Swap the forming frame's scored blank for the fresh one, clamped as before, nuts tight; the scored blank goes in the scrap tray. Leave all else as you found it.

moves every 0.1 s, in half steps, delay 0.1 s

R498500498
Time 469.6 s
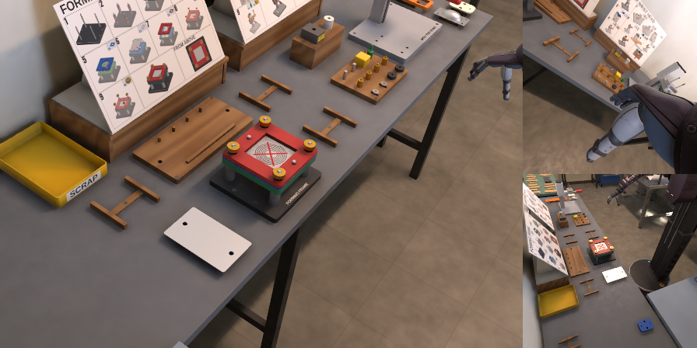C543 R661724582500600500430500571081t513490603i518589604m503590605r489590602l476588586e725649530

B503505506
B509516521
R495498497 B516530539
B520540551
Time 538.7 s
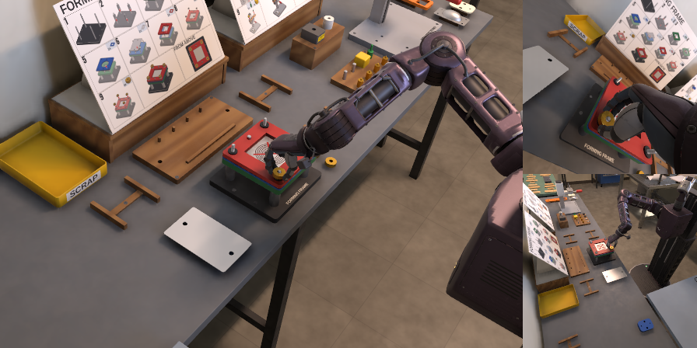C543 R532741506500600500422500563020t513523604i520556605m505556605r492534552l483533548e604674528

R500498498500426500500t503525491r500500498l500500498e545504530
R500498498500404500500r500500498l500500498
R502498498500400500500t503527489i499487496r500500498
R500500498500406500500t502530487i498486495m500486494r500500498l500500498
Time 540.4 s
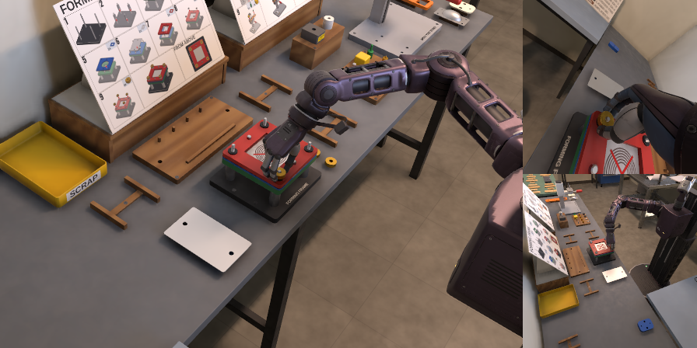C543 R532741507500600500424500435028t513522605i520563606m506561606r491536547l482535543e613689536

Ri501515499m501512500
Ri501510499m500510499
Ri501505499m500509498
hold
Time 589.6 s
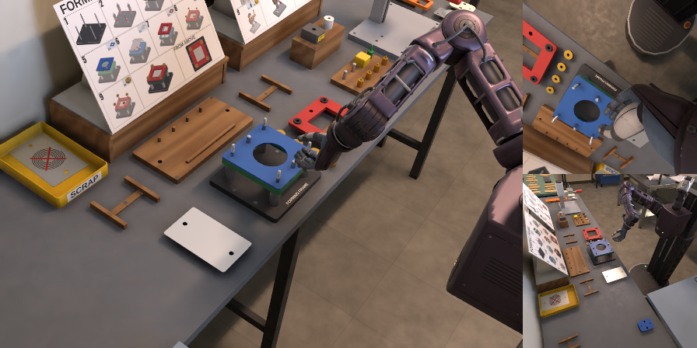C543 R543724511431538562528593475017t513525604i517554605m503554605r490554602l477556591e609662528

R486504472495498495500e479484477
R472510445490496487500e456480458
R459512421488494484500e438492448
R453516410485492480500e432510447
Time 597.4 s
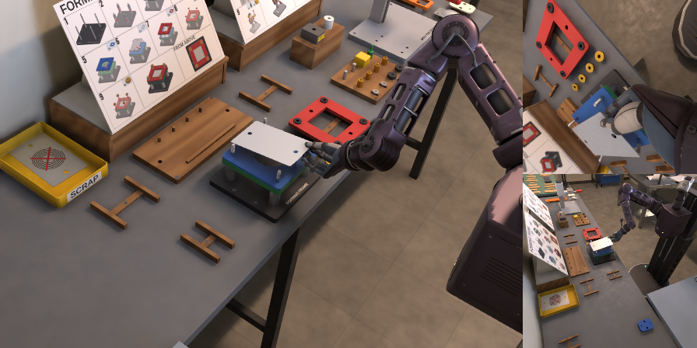C543 R549737524419511558521597510000t513535604i518543606m502541604r490539602l477540591e609665530

R500504500
R500510500
R500514498
R500516498t500533479
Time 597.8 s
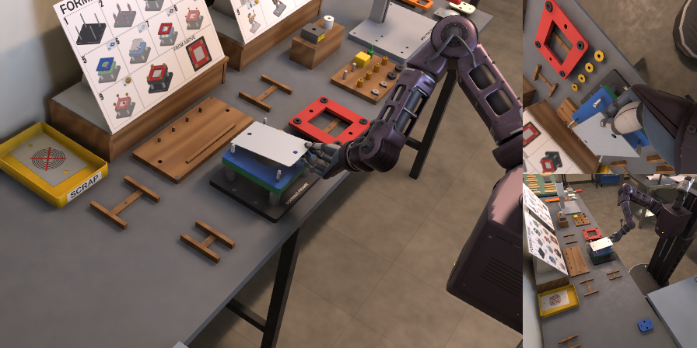C543 R548738524419511558520597510000t513535604i518543606m502541604r490539602l477540591e609666530

R500514498
R502514498
R502514498
hold
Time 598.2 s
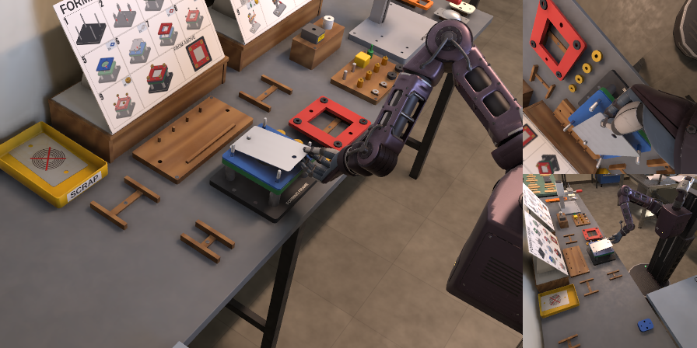C543 R548741524419511558520597510000t513534604i518543606m502541604r490539602l477540591e607669531

hold
hold
R500500498494500489500
R500502498485500478500e514486502
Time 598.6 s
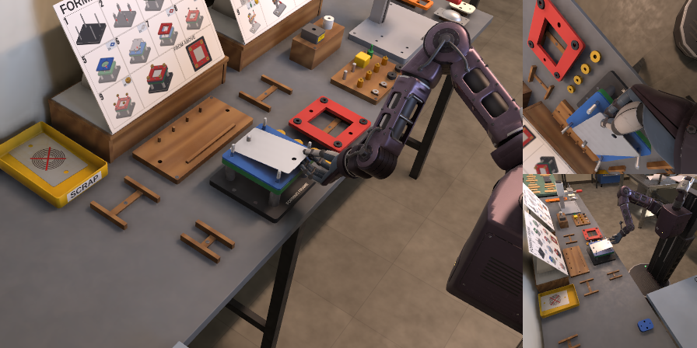C543 R549742524419511558521597510000t513534604i518543606m502541604r490539602l477540591e607669531

R500502498480500470500e521492509
R500500498480500470500e522500513
R498500498480500470500e516506512
R498502498480500470500e512512511
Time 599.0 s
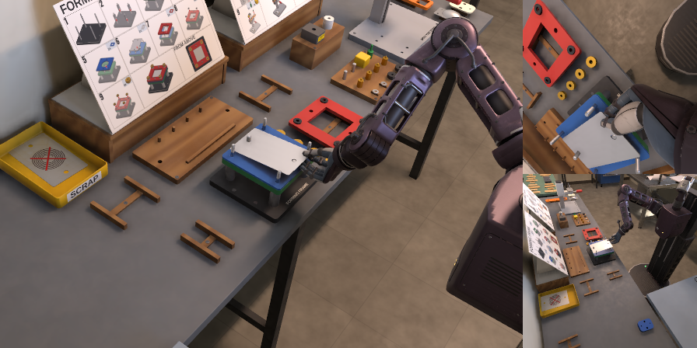C543 R549743524424534555539592497000t513535604i518544606m502541605r490540602l477540591e611668533

R498504498480500470500e508516511
R500504498480500472500t500532480i497475486m503491495r501495497
R500502498487500482500
R500500498495500493500
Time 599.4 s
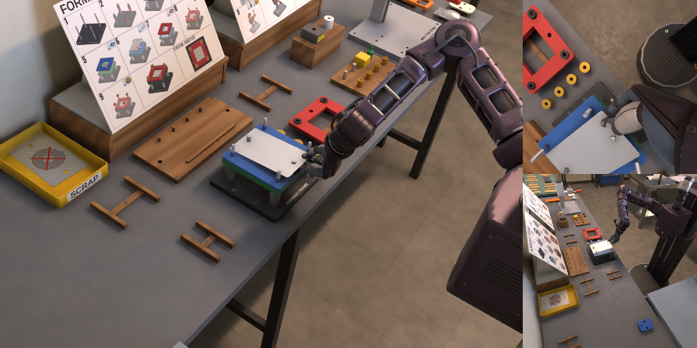C543 R549745524432556549556581485000t513535604i518544606m502542605r490541603l477540591e612670534

Rt500532481m501493497
R500502500
hold
Rt499524488i498481491m501495497r501496498
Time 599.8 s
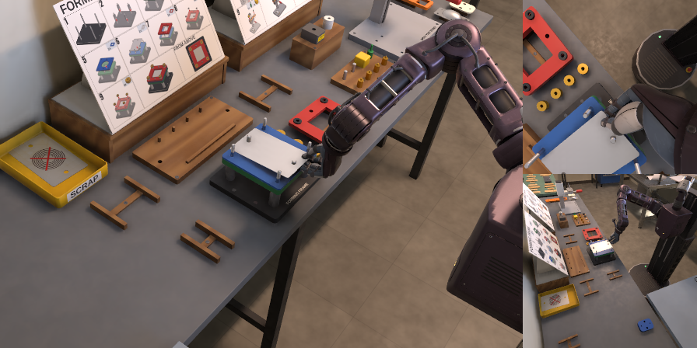C543 R549745524433557548557581484000t513535604i518544606m503542605r490541603l477540591e612670534

R500500498t499507497i499494498m500499499r500499499
R500498498t500499500i500501500m500502500r500501500l500501500
R503498495t500497500i500503500m500504500r500503500l500504500
R507498493t500495500i500505499m500507500r500507500l500506500
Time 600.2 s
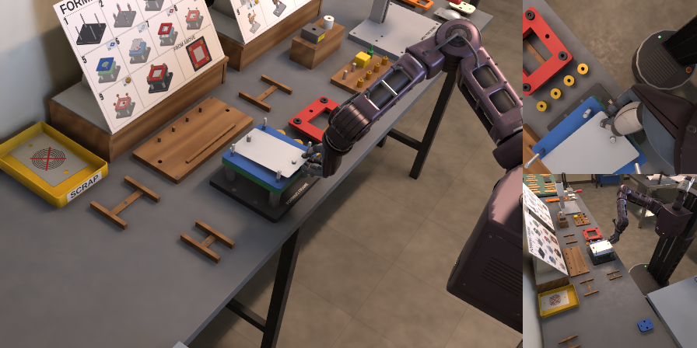C543 R549744524433557548557581484000t513533604i518547606m503544605r490543603l477541591e612670534

R509498493t499490500i500510499m500512500r500513499l499514501
R509498493i500508499m500513500r500509499l500511500
R509500493t500496501i500507500m500508500r500506500
R509500491i500501500m500501500l500504500
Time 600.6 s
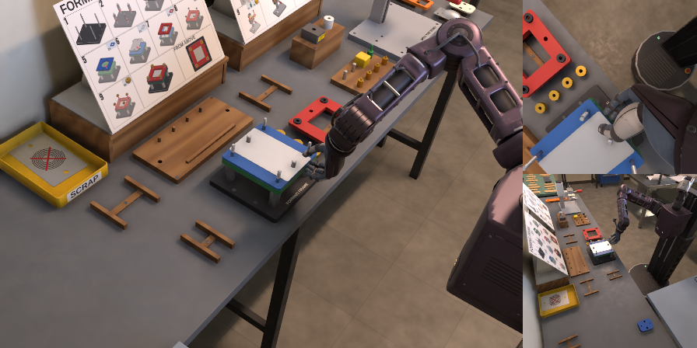C543 R550744523433557548557580484019t512524604i518555605m503556605r490553602l477553592e613669534

R509500491t500501500i500499500m500497500l500502500
R509498493i500498500
hold
hold
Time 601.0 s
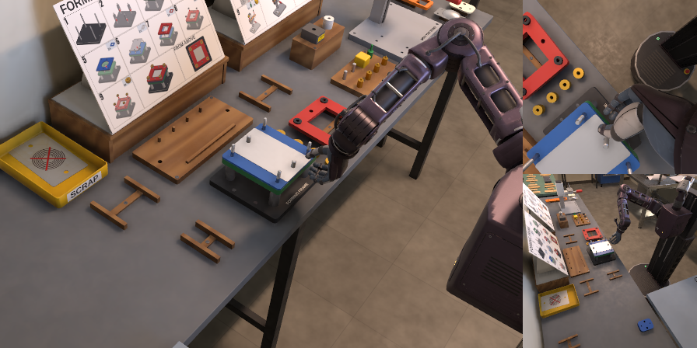C543 R552744521433557548557580484017t513525604i518554605m503554605r490554602l477555592e613669534

hold
R513484490504506530500t500492500i500507500m500508500r500508500l500508500
R522468483504514558500t500481500i500519500m500519500r500515500l500519500
R518458481487530564500i500517500r500514500
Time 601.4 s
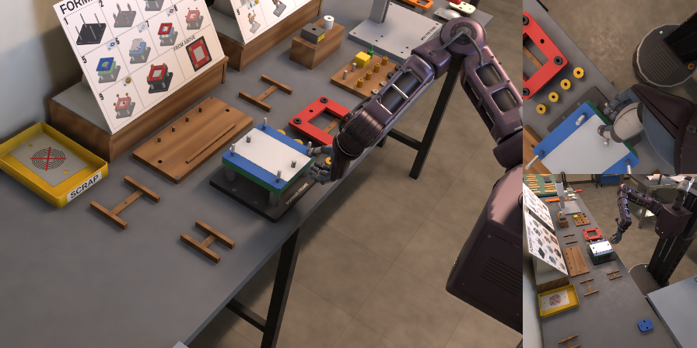C543 R554741520426543552541590484032t512517605i518562605m503562605r490562603l477564592e618669537

R500458488460544550500r500511499
R484464498438556531500
R475468506422560519500l500501500
R469468508413562516500r500501500
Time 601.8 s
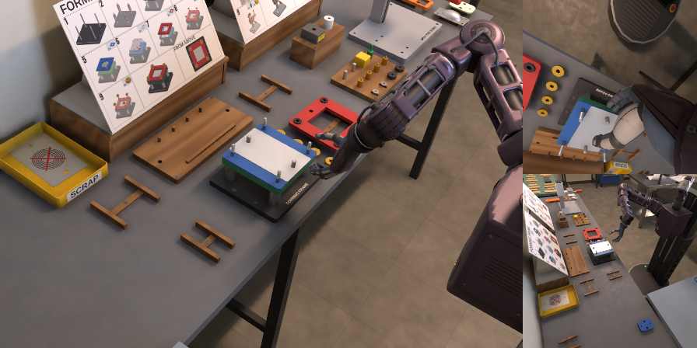C543 R553734520434543562508586449054t512506604i518572605m503572605r490572602l477574592e626672540

R469466512411560514500
R472468516411562514500e538524513
R477470521413562514500e540526513
R482474533417562511500e540532513
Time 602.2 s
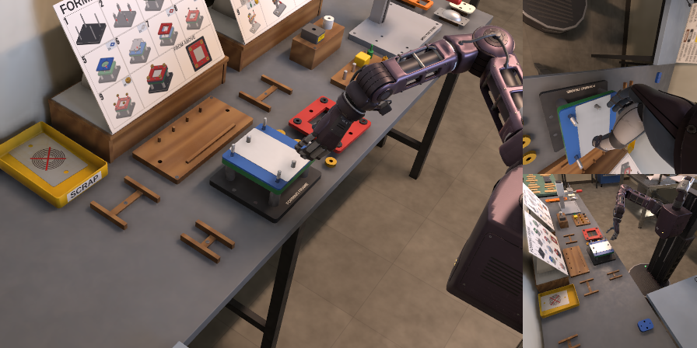C543 R548729522453573550469539413054t512506604i518572605m503573605r490573602l477575592e634676543

R493478549420564509500e544534512
R512492573439558498500e542526508
R533502592458548488500
R544510601469542482500
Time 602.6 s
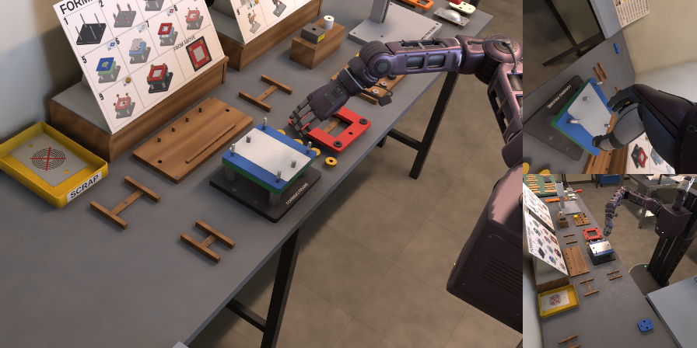C543 R550727536470592524431496428054t512506604i518572605m503573605r490573602l477575592e643683545

R547510605473540480500
R547512605475538479500
R547512605475538481500e506504501
R546514603473540481500
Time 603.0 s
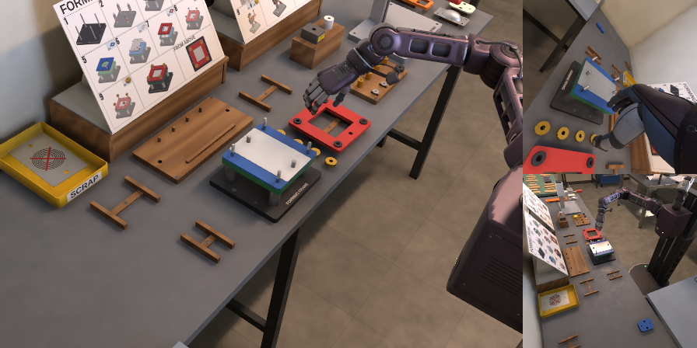C543 R559729554486598513415495447054t512506604i518572605m503573605r490573602l477575592e647686546

R544516603473540480500
R541536593475536481500
R533560578482530484500
R523586549490518489500
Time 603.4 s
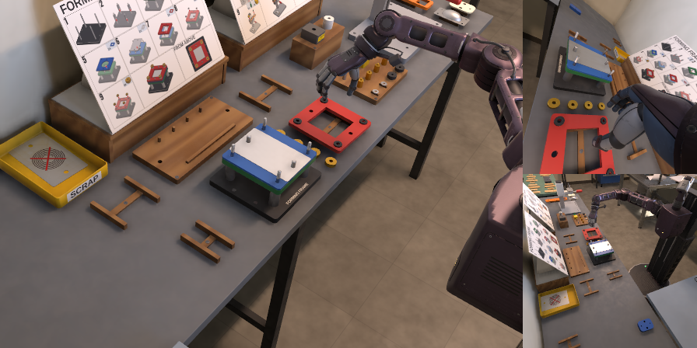C543 R568735574499600496404498472054t512506604i518572605m503573605r490573602l477575592e644688546

R511600525497508494500e478544501
R503594506e484536498
R500572500e488530498
R499540496
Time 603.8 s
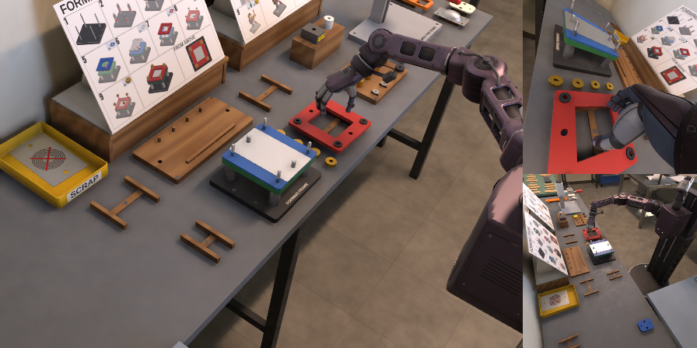C543 R570755579503600493402501478054t512506604i518572605m503573605r490573602l477575592e638697546

R499514496
hold
hold
hold
Rt500496500i500495500m500508500r500499500l497498500
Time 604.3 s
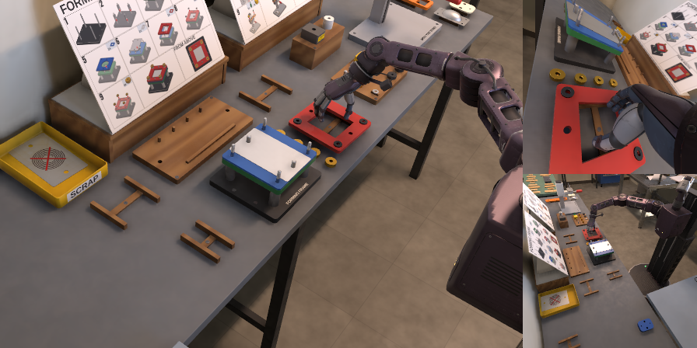C543 R570757579503600493402501478054t512506604i518572605m503573605r490573602l477575592e638698546

Rl498486503
Rt500497500
Ri500499500r500499500l499486501
Rl502487500
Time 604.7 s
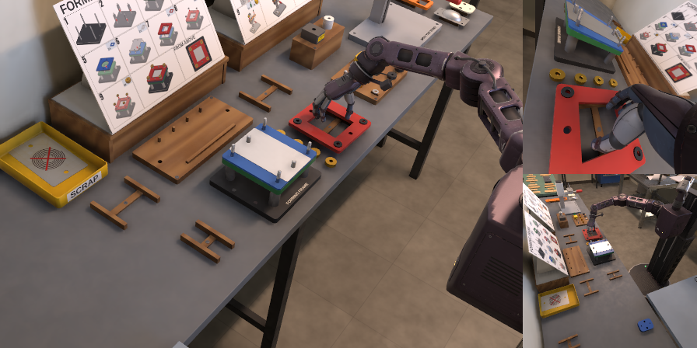C543 R570757579503600493402501478059t512502604i518568605m503580605r490572602l474560595e638698546

Rl503487499
Rl505488498
Rl505488497
Rl505489496
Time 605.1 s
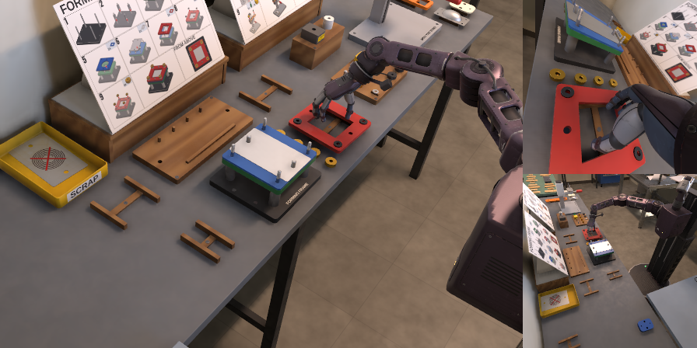C543 R570757579503600493402501478059t512502604i518568605m503580605r490571602l479544593e638698546

Rl504490495
Rl503493496
Rl502495496
Rl502496497
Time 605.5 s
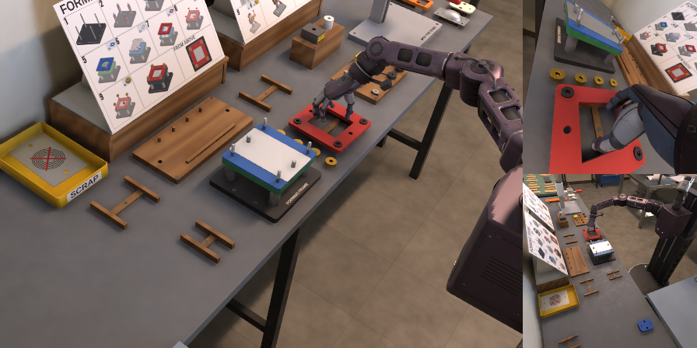C543 R570757579503600493402501478059t512502604i518568605m503580605r490571602l483534587e638698546

R502504498l501497497
R502516498l501497497
R502524498l501498497
R502528498498500500500l501498497
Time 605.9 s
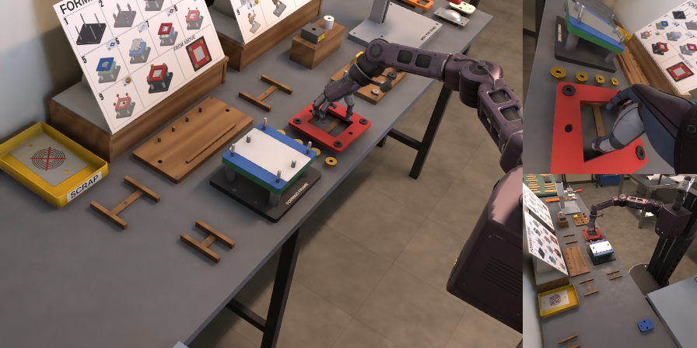C543 R570759579503600493403501478059t513502604i518568605m503580605r490571602l485530584e638699546

R502522500l501498497
Rl501498497
Rl500498497
Rl500499497
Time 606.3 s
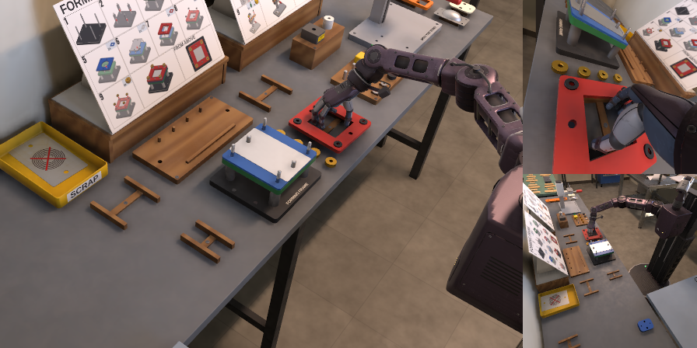C543 R571763579503600492403501478059t513502604i518568605m503580605r490571602l486527578e637702545

Rl500499497
Rt500495500i500507500m500507500r500507500l501499497
Rt501487499i500505501m500515498r500511500l501499496
Rt501484497i500508500m500515497r500511499
Rt501484495i500506500m500512497r500509499l500499497
